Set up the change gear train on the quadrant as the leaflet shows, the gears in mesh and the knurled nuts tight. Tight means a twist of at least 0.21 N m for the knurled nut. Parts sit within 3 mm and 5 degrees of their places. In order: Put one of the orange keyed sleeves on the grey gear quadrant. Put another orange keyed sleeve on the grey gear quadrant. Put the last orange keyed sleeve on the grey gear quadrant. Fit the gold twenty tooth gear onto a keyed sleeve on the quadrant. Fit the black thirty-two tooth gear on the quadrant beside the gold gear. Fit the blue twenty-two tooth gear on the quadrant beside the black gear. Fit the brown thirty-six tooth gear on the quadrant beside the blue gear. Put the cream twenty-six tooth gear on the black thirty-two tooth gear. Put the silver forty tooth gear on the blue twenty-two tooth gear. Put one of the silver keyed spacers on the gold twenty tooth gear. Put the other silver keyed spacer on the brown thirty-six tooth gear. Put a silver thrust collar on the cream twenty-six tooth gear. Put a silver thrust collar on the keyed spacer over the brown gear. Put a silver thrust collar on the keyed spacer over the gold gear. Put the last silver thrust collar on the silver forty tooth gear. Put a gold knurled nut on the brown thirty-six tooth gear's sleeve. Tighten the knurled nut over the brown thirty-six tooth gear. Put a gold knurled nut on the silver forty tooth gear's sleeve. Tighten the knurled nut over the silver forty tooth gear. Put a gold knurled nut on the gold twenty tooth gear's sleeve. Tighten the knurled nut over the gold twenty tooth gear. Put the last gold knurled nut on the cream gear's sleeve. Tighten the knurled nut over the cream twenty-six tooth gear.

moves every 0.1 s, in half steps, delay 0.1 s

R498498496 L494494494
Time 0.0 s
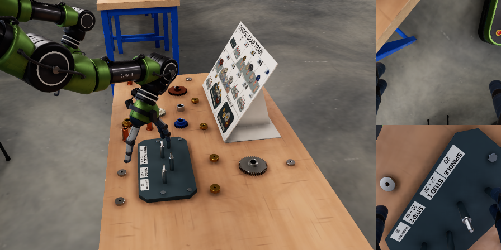C532 R468654477500600500568500573126t500425646i512574647m488574647e425568430 L395644560500600500432500427126t500575645i512426647m488426647e354548516

R496492497e506486506 L494488494e501492502
R496478497e506472506 L494476494e501480502
R496462497e506458506 L494460494e500464500
R496454497e506446506 L494452492e500454500
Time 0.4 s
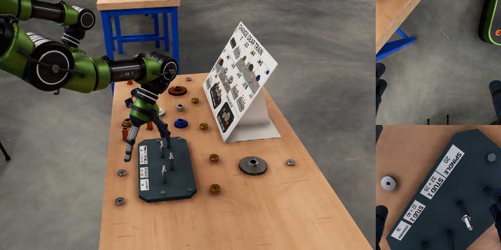C532 R468653477500600500568500573126t500425646i512574647m488574647e425567430 L395642560500600500432500427126t500575645i512426647m488426647e355547516

R496458497e506450506 L494456492e500458500
Re506464508 Le500472500
hold
hold
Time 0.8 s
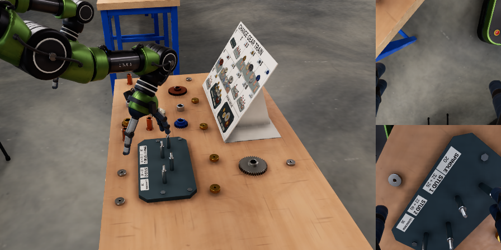C532 R468647477500600500568500573126t500425646i512574647m488574647e425561430 L395636560500600500432500427126t500575645i512426647m488426647e354541516

hold
hold
R498496496
hold
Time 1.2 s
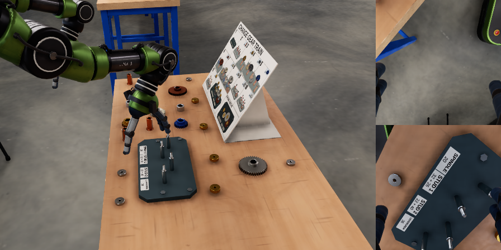C532 R468647477500600500568500573126t500425646i512574647m488574647e425561430 L395636560500600500432500427126t500575645i512426647m488426647e355540516

R500494500502498499500
R508484511505494497500 L497496495501504497500e494518492
R519470526511488492500 L500498496504508495500e490530485
R532454547518480486500 L504502498505514493500e491530482
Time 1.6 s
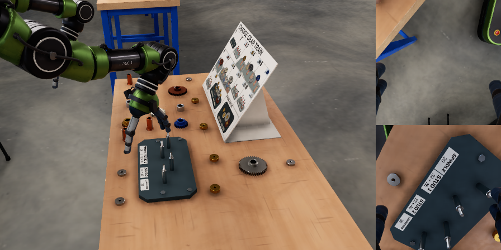C532 R469646478501600501567499574126t500425646i512574647m488574647e425561430 L395636560501600500431501427126t500575645i512426647m488426647e354540516

R537442562522474482500 L509504500507518492500e496522484
R540432572524468481500 L510504502509522491500e496522484
R538430572524464481500 L513504502509522491500e495524482
R536432567521460480500 L513502502509524491500e496522484
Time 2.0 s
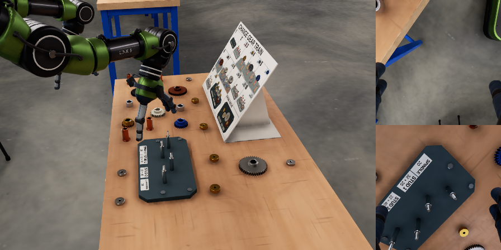C532 R475637488509599513555484582126t500425646i512574647m488574647e424560431 L397637561505600503425506434126t500575645i512426647m488426647e353546513

R530440557518458479500 L513502502509524491500e497518486
R522446545516456478500 L509500500509524491500e494518485
R512452535511456478500 L509500500509524491500e493520483
R501460524507456478500 L506500499510524493500
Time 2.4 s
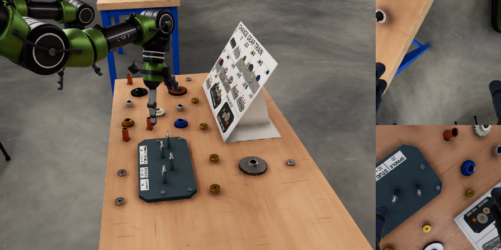C532 R481628498515596526532471590126t500425646i512574647m488574647e423560432 L400638562511599507417513445126t500575645i512426647m488426647e351551510

R493466517505454479500 L508498498510524493500
R485472510501454481500 L505498497508522494500
R477480503499454480500 L507496496508522494500
R470484498497454481500 L506496494508524494500
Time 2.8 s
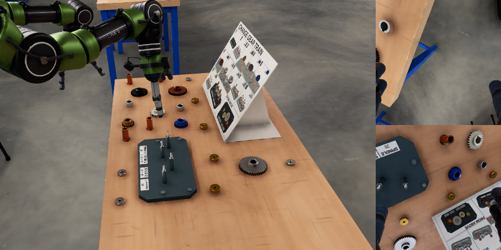C532 R480623501518593532506466594126t500425646i512574647m488574647e418564431 L401638562516598509412518457126t500575645i512426647m488426647e349556506

R463488495496452484500 L506494494511524494500
R455490492495452487500 L504494491509524495500
R446492492496452488500 L504492491509524495500
R438494494495452491500 L502492490509524495500
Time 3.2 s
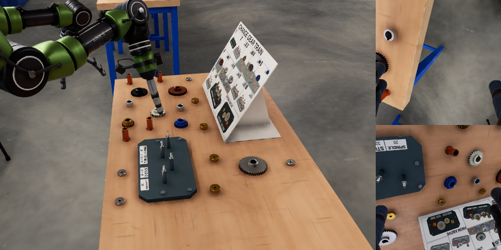C532 R474621501517592535478469593126t500425646i512574647m488574647e412569427 L403638561520597511407523470126t500575645i512426647m488426647e347560502

R432498495496450493500 L502492490509524495500
R427502495497450495500 L499490489510524497500
R425506495497450495500 L499488489510524497500
R422506494495450496500 L497486490511524499500
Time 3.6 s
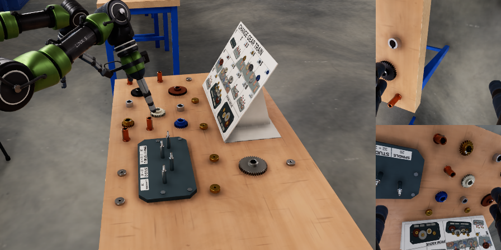C532 R464621500511592537453472584126t500425646i512574647m488574647e405575422 L403637560524596513405526483126t500575645i512426647m488426647e344565498

R421506492494450494500 L496486488511524499500
R419506488493450495500 L496484488511524499500
R417510485493452495500 L493486488509524500500
R413512481493452495500 L491484487509524500500
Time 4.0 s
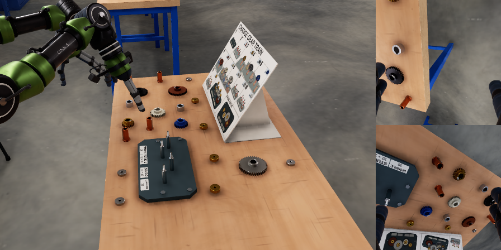C532 R451622499503593535431477569126t500425646i512574647m488574647e398579416 L403635559526595515404527498126t500575645i512426647m488426647e341569494

R411516477493452495500 L490484485510524502500
R412514470492450493500 L489480483512524501500
R414514466490450494500 L488480481512524501500
R415516463490450494500 L485480481510524502500
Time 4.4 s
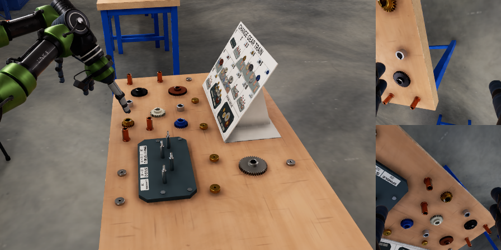C532 R437624496498595531415482549126t500425646i512574647m488574647e391583409 L402632557528595516404526512126t500575645i512426647m488426647e338572490

R417518463490452494500 L485480481511524503500
R418520457490452494500 L483478482511524503500
R419520454489452492500 L483476482511524503500
R420518452489452492500 L481474481511522503500
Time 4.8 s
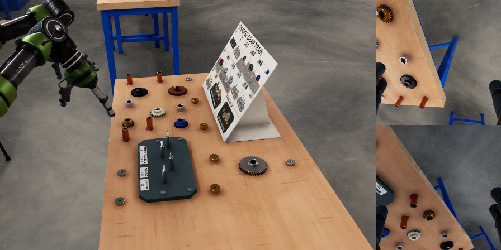C532 R424627490494597524404487525126t500425646i512574647m488574647e386586400 L400629554529594518406524526126t500575645i512426647m488426647e334576485

R423516448489452492500 L476472481512522505500
R427514444489452492500 L474472480512522505500
R432514441489452492500 L471472479513522507500
R435514437489452492500 L472472476513522507500
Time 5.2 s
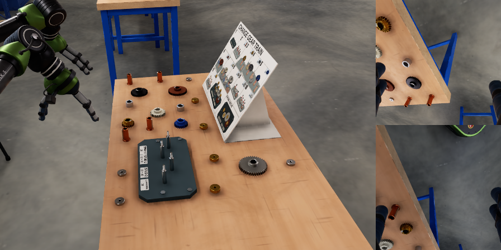C532 R412630482493598516400493500126t500425646i512574647m488574647e382587390 L396625552529594520410520539126t500575645i512426647m488426647e329579480

R437514436489452492500 L471472475513522507500
R439512435488452490500 L471468475513522507500
R439510437488452490500 L469466476512522510500
R443510435488452490500 L466462475512522510500
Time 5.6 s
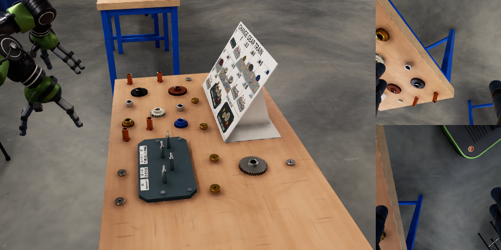C532 R402633472495600508403497474126t500425646i512574647m488574647e379588378 L392620548528593523415513551126t500575645i512426647m488426647e324582475

R449508439488454490500 L465462476512520510500
R459506445489460492500 L468466478511516508500
R469504455493470495500 L474474485508512507500
R482502471496482497500 L484484491
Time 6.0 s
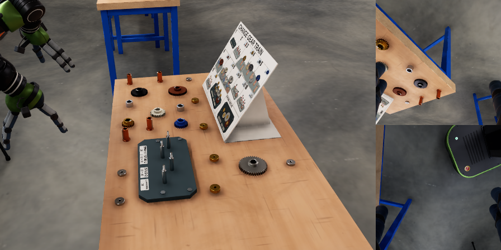C532 R394634462499600501412499452126t500425646i512574647m488574647e380587368 L386615545526593526420506560126t500575645i512426647m488426647e319584471

hold
hold
hold
hold
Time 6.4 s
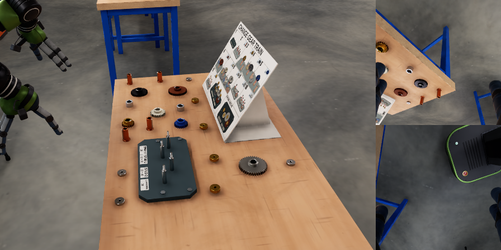C532 R393634460499600500415500447126t500425646i512574647m488574647e380586364 L385614544525593526421504562126t500575645i512426647m488426647e317585470

hold
R498500496
R497498495 L498496496
hold
R496498497 L498498496
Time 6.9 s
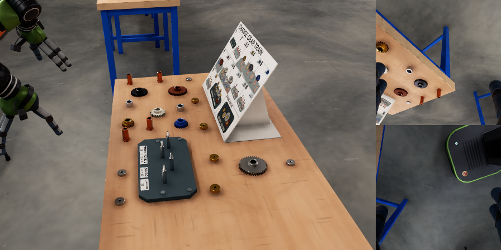C532 R393634460499600500415499447126t500425646i512574647m488574647e380586364 L385613544525593526421504562126t500575645i512426647m488426647e317585470

hold
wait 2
B501501499
B505504492
R499500498 B512509481
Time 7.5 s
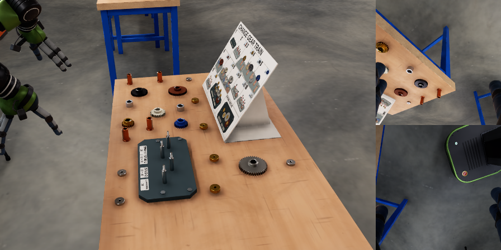C532 R393634460499600500415500447126t500425646i512574647m488574647e380586364 L385613544526593526422504562126t500575645i512426647m488426647e317585470

L499500503 B521515468
B529521457
B535526447
B541529439
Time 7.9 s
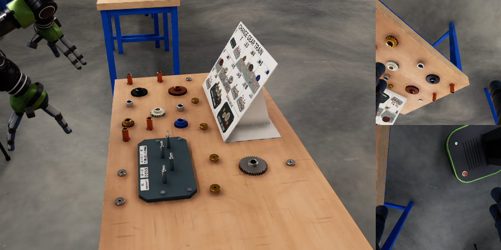C532 R400634463499600501410500457126t500425646i512574647m488574647e378586369 L401613548528593524429504570126t500575645i512426647m488426647e325585480

B546532432
B549534426
B551535423
B552535422
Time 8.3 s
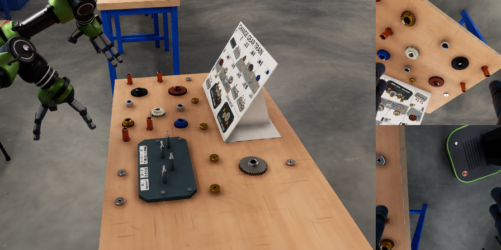C532 R415634472499600500403500476126t500425646i512574647m488574647e374586383 L434613555533593517445504583126t500575645i512426647m488426647e344585502

B552535423
B550534426
B546531432
B541528439
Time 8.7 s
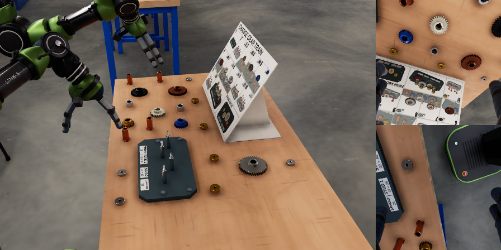C532 R433634476499600500400499499126t500425646i512574647m488574647e373586399 L471614552535593509465504594126t500575645i512426647m488426647e371585522

B535525447
B528521456
B521515467
B513510480
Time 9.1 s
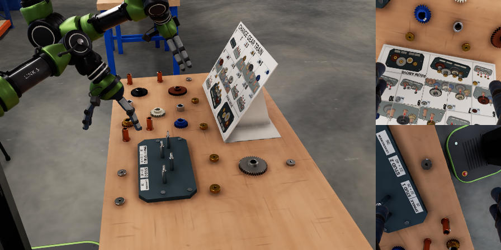C532 R446634476499600500401499514126t500425646i512574647m488574647e374586410 L494614546536593504479504598126t500575645i512426647m488426647e392585531

B505504492
hold
hold
hold
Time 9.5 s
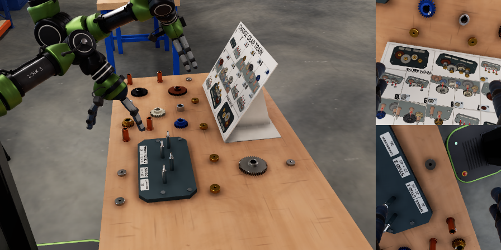C532 R447634476500600500401499516126t500425646i512574647m488574647e375586412 L497613544537593503482504598126t500575645i512426647m488426647e397585533

hold
hold
hold
hold
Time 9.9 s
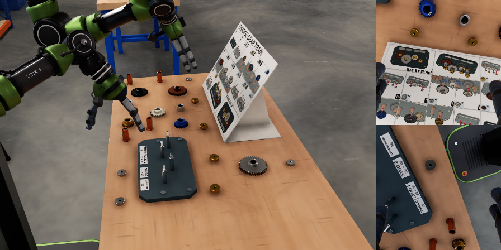C532 R447634476499600501401499516126t500425646i512574647m488574647e375586412 L498613544537593503482504598126t500575645i512426647m488426647e398585533

hold
hold
hold
hold
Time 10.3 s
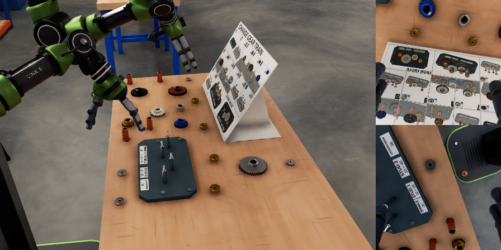C532 R447634476500600501401500516126t500425646i512574647m488574647e375586412 L497613544537593503482504598126t500575645i512426647m488426647e397585533

hold
R498502505500498500500t500504500i500496500m500496500 L486504512499498503500t500496500i500504500m500504500
R498504513t500512500i500488500m500488500 L469510528498494505500t500488500i500512500m500512500
R497508524500494500500 L448518548498488508500t500488500i500512500m500512500
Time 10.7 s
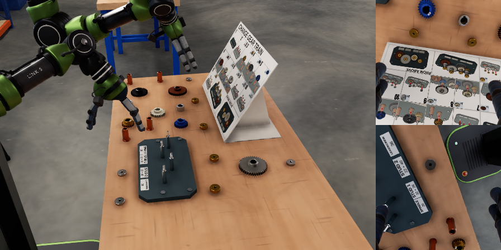C532 R447634476499600500401499516126t500427646i512571647m488571647e375586412 L497614545536593503481504598126t500573646i512429647m488429647e397585533

R496512531500492500500t500511499i500490499m500490499 L435524561497484511500t500489500i500511500m500511500
R496514536500490500500t500511499i500490499m500489499 L426528571496482514500t500489500i500511500m500511500
R497516538500490500500t500511500i500489500m500489500 L427532575494482514500t500489500i500511500m500511500
R497516538500492500500t500512500i500488500m500488500 L425534576495482516500t500489500i500511500m500511500
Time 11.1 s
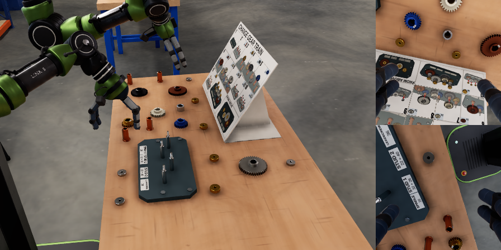C532 R447636481499600500401499512096t500443645i512556646m488556646e377587414 L487618555530595504473505596097t500558646i512444647m488444647e392586535

R496516536500492500500t500513500i500487500m500487500 L423536577495480516500t500489500i500511500m500511500
R496514536502492499500t500512500i500488500m500488500 L421534578495480516500t500489500i500511500m500511500
R495514537502490499500t500504500i500497500m500497500 L420530581497480515500t500495500i500505500m500505500
R495514537502490499500t500515498i500488499m500489499 L421532582497482515500t500492499i500506499m500506499
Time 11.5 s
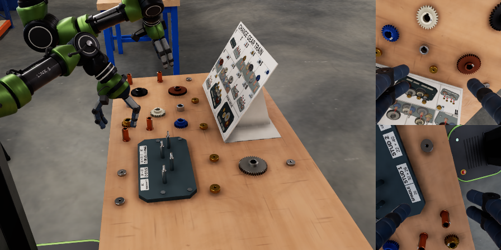C532 R447639487499600500400499507068t500457645i512542646m488542646e380587417 L475623567521598503463505593070t500544646i512457647m488457647e387587537

R497516538500490500500t500503500i500498500m500498500 L425536580497482515500t500497500i500503500m500503500
R497516538500490500500t500515498i500488499m500488499 L424540579497482515500t500492499i500506499m500506499
R497516538500490500500t500496501i500501501m500501501 L424540579496482514500t500480496i500516498m500516498
R496516539500490500500 L425542580496484514500t500495500i500504500m500504500
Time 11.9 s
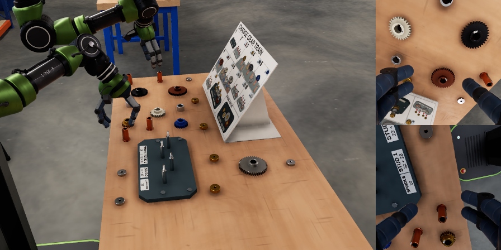C532 R447642493499600500400499502050t500468645i512535646m488535646e382587420 L463629580513599503454504588059t500538645i512462646m488462646e383587538

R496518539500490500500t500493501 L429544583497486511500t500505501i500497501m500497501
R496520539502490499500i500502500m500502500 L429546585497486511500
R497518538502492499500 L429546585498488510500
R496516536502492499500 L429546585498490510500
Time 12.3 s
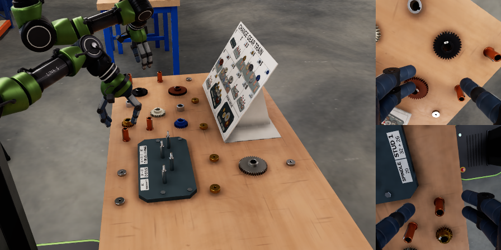C532 R446645499500600500400500496059t500461646i512538647m488538647e385588423 L452636594507600501446503584058t500537646i512463647m488463647e381587538

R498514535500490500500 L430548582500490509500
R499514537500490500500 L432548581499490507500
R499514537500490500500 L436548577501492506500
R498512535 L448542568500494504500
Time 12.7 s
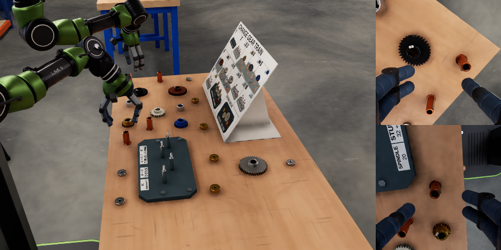C532 R446647505500600500400500491060t500461646i512538647m488538647e387588427 L441644607502600499442502581060t500539646i512462647m488462647e381587540

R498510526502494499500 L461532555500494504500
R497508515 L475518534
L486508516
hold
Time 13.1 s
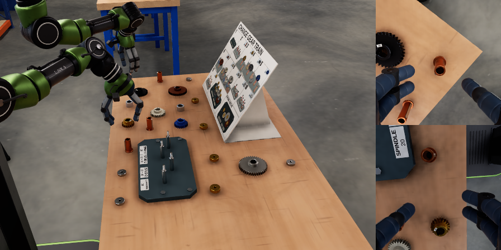C532 R446649509500600500401500488060t500461646i512538647m488538647e389588430 L435650616500600499439501579060t500539646i512462647m488462647e383587543

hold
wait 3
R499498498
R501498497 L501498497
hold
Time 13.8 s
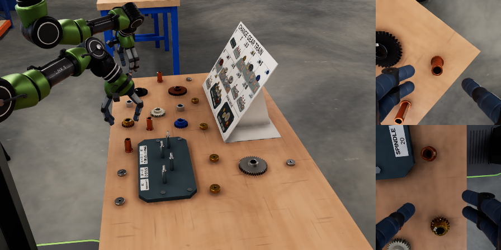C532 R446649510500600501401500488060t500461646i512538647m488538647e389588431 L435650616500600499439500579060t500539646i512462647m488462647e383587543

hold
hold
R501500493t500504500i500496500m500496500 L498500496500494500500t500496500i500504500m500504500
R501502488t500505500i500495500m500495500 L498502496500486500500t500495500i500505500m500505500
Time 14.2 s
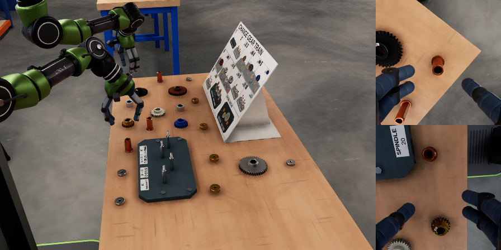C532 R447649510500600501401500488059t500461646i512538647m488538647e389588431 L435650616500600499439500579060t500539646i512462647m488462647e383587543

R503504480t500505500i500495500m500495500 L499508498500472500500t500495500i500505500m500505500
R503504476t500501500i500499500m500499500 L499514498500462500500t500495500i500505500m500505500
R506504472t500508499i500493499m500493499 L498518496500456500500t500499500i500501500m500501500
R506502472t500503500i500497500m500497500 L498518496500454500500t500491498i500507499m500507499
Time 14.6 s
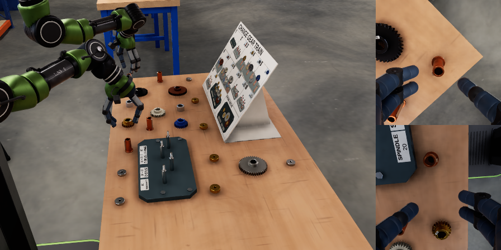C532 R447650507500600501401500488051t500466646i512534647m488534647e388588429 L435652616500600499428500569048t500533646i512468647m488468647e385587545

R506504469t500509499i500493499m500493499 L498518496500454500500t500498500i500503500m500503500
R506504469t500499500i500501500m500501500 L497518495500454500500t500491498i500507499m500507499
R507506471t500498500i500501500m500501500 L499516494500454500500t500502501i500500501m500500501
R507504471 L499516494500452500500i500499500m500499500
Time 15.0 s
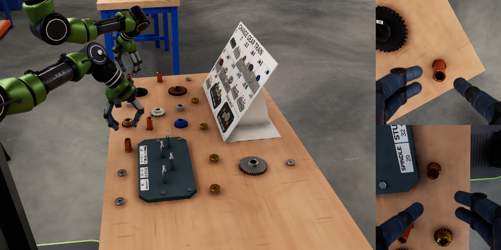C532 R449650503500600501401500488040t500472645i512529646m488529646e387588426 L435655615500600499413501549037t500527645i512473646m488473646e388586548

R506504469 L500516496500452500500t500504501i500498500m500498500
R506504469 L500516496500452500500
R506504469 L500518496500454500500
R506504469 L497516495500454500500
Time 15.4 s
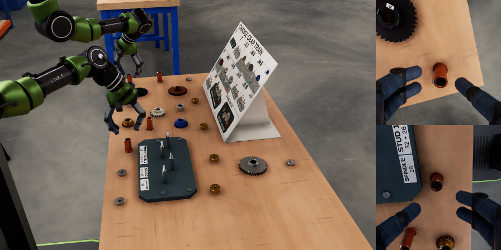C532 R450651498500600501401500488044t500469645i512530646m488530646e385588424 L436658615501600500403501525042t500530646i512471647m488471647e391585551

R504504473 L497514495500460500500
R502502478 L497510495500468500500
R501500486 L499506498500480500500
L499502498
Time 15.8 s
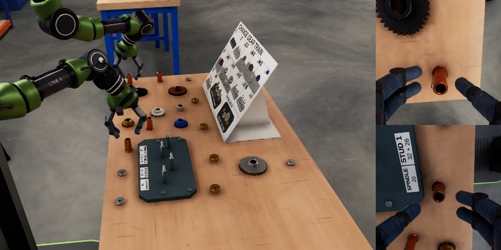C532 R451652495500600501401500488044t500469645i512530646m488530646e384588422 L436660614500600500400500504042t500530646i512471646m488471646e394584554

hold
hold
hold
R499506498 L497498499
R499514498 L496500502
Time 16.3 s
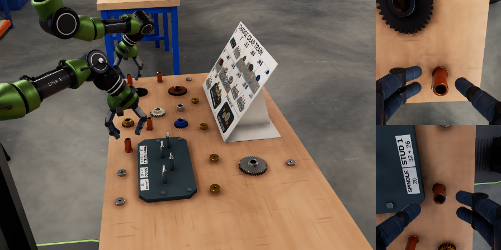C532 R451652494500600501401500488044t500469645i512530646m488530646e383588421 L436661614500600500400500501042t500530646i512471646m488471646e394584555

R500524496
R500532496 L496502505
R498536496
R499536498
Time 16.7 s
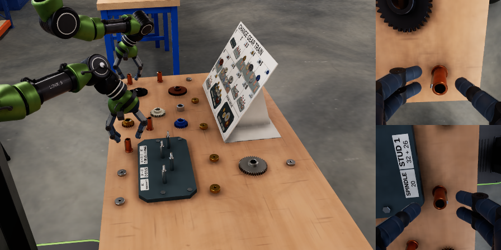C532 R451656494500600501401500488044t500469645i512530646m488530646e383588422 L435661615500600500400500501042t500530646i512471646m488471646e394584555

R497530499
R497522499
hold
hold
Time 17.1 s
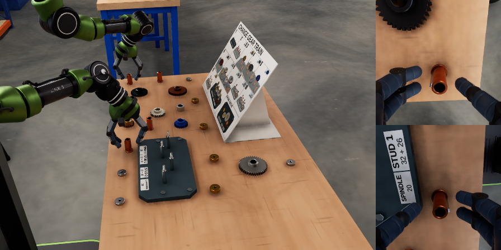C532 R451661494500600501401500488044t500469645i512530646m488530646e384588422 L435661615500600500400500501042t500530646i512471646m488471646e394583555

R499502498
hold
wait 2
Rt500504500i500496500m500496500 Lt500496500i500504500m500504500
Ri500495500m500495500 Lt500495500i500505500m500505500
